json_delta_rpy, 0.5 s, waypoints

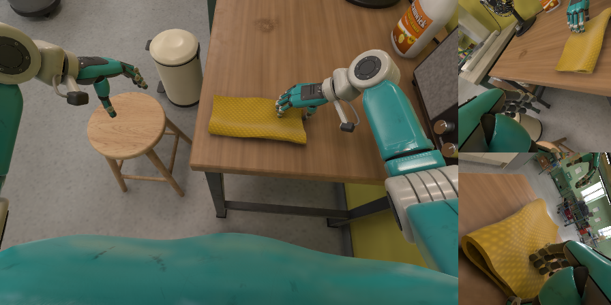R 387 -104 12, 8 10 -99, 7 99 10, 41, tips 9 3 82, 14 55 83, 3 54 83, -8 52 81, -18 54 72. L 332 197 107, -9 -16 -98, -88 48 0, 61, tips 10 5 82, 14 -67 83, 2 -66 83, -8 -66 80, -18 -66 69. Camera 104 6 415, 42 3 -91, 8 -100 0

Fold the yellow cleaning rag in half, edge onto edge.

{"right": {"position": {"x": -0.3, "y": 10.0, "z": -6.3}, "rotation": {"roll": 0.2, "pitch": 0.2, "yaw": 0.0}, "grip": 0.37, "thumb": {"thumb_x": 0.7, "thumb_y": 0.6, "thumb_z": 0.6}, "index": {"index_x": 0.0, "index_y": -8.9, "index_z": -0.2}, "middle": {"middle_x": 0.0, "middle_y": -8.5, "middle_z": -0.2}, "ring": {"ring_x": 0.0, "ring_y": -10.8, "ring_z": 0.0}, "little": {"little_x": 0.0, "little_y": -8.1, "little_z": 0.0}}, "left": {"position": {"x": 0.2, "y": 0.0, "z": 0.1}, "grip": 0.96, "middle": {"middle_x": 0.0, "middle_y": -0.1, "middle_z": 0.0}, "ring": {"ring_x": 0.0, "ring_y": -0.8, "ring_z": -0.1}, "little": {"little_x": 0.1, "little_y": 0.0, "little_z": 0.0}}}
